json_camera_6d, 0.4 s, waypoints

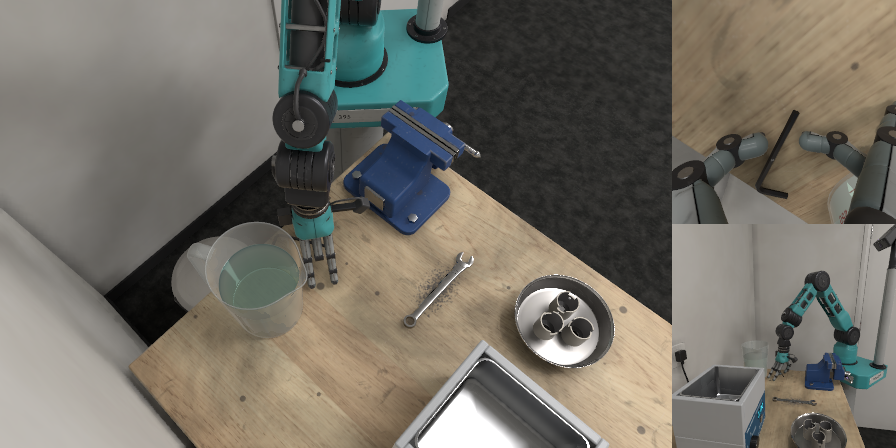R -36 32 954, 3 51 86, 18 84 -51, 21, tips 0 -19 108, 19 80 114, 0 17 109, -19 80 114. Camera 861, -3 -47 -88
{"arm": {"position": [-0.036, 0.032, 0.954], "rotation": [0.983, -0.172, 0.069, 0.183, 0.841, -0.509], "gripper": 0.021, "thumb": [0.000, -0.019, 0.108], "index": [0.019, 0.080, 0.114], "middle": [0.000, 0.017, 0.109], "ring": [-0.019, 0.080, 0.114]}}

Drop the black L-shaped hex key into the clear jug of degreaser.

{"arm": {"position": [-0.036, 0.038, 0.964], "rotation": [0.983, -0.172, 0.069, 0.183, 0.841, -0.509], "gripper": 0.021, "thumb": [0.000, -0.018, 0.107], "index": [0.019, 0.084, 0.110], "middle": [0.000, 0.018, 0.109], "ring": [-0.019, 0.084, 0.110]}}
